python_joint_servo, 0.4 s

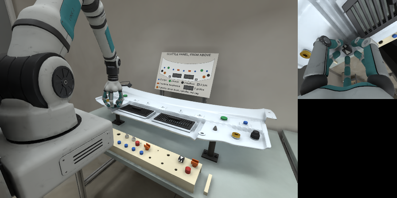R joints -28 32 106 3 43 -151, 510 252 167, -4 2 -100, -100 5 4, 43, tips 0 -31 146, 27 -9 147, 16 23 146, -17 23 147, -28 -9 146. Torso joints 752. Base. Camera -66 -357 485, 80 50 -33, 53 -85 1
arm.servo_j([-0.490, 0.564, 1.853, 0.057, 0.745, -2.643])
arm.gripper.move(0.043)
arm.move_thumb(0.000, -0.031, 0.146)
arm.move_index(0.027, -0.009, 0.147)
arm.move_middle(0.016, 0.023, 0.146)
arm.move_ring(-0.017, 0.023, 0.147)
arm.move_little(-0.028, -0.009, 0.146)
torso.move(0.752)
base.move(0.000, 0.000, 0.000)

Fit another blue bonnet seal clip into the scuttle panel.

arm.servo_j([-0.489, 0.488, 1.870, 0.042, 0.805, -2.604])
arm.gripper.move(0.033)
arm.move_thumb(0.000, -0.025, 0.146)
arm.move_index(0.023, -0.008, 0.147)
arm.move_middle(0.015, 0.020, 0.146)
arm.move_ring(-0.014, 0.019, 0.147)
arm.move_little(-0.023, -0.008, 0.147)
